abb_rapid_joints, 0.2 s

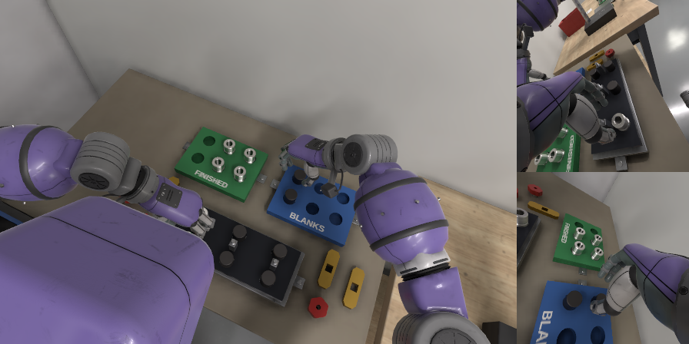R joints 135 30 -97 71 119 -60 -31, 627 -60 92, 0 1 -100, 40 92 0, 44, tips 15 17 124, 24 76 126, 6 77 125, -10 40 66. L joints 135 62 -87 127 109 -61 -11, 402 99 101, 1 0 -100, -24 97 0, 44, tips 15 -17 124, 23 -76 125, 6 -77 125, -10 -40 66. Torso joints 331. Camera 262 -84 709, 46 15 -87, 42 -91 7
T_ROB_R: MoveAbsJ [134.8,30.3,-97.3,70.8,118.6,-59.5,-31.1], vmax, fine, tool0;
T_ROB_R: g_MoveTo 44.2;
T_ROB_R: Set_thumb [15.5,17.4,124.2];
T_ROB_R: Set_index [24.0,76.4,125.5];
T_ROB_R: Set_middle [6.3,76.7,125.4];
T_ROB_R: Set_ring [-9.8,40.4,66.1];
T_ROB_L: MoveAbsJ [135.2,61.8,-87.3,127.4,109.3,-60.6,-11.2], vmax, fine, tool0;
T_ROB_L: g_MoveTo 44.5;
T_ROB_L: Set_thumb [15.1,-17.1,124.5];
T_ROB_L: Set_index [23.4,-76.3,125.4];
T_ROB_L: Set_middle [5.9,-77.0,125.4];
T_ROB_L: Set_ring [-10.0,-40.3,66.1];
Set_torso [330.9];

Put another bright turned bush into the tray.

T_ROB_R: MoveAbsJ [131.5,27.7,-97.1,64.6,117.1,-58.1,-33.0], vmax, fine, tool0;
T_ROB_R: g_MoveTo 44.6;
T_ROB_R: Set_thumb [15.5,16.6,124.2];
T_ROB_R: Set_middle [6.3,76.8,125.4];
T_ROB_R: Set_ring [-9.9,40.4,65.5];
T_ROB_L: MoveAbsJ [131.9,62.2,-88.4,129.6,106.7,-58.4,-12.2], vmax, fine, tool0;
T_ROB_L: g_MoveTo 44.1;
T_ROB_L: Set_index [23.4,-76.4,125.3];
T_ROB_L: Set_middle [5.8,-77.0,125.3];
T_ROB_L: Set_ring [-9.9,-40.3,65.5];
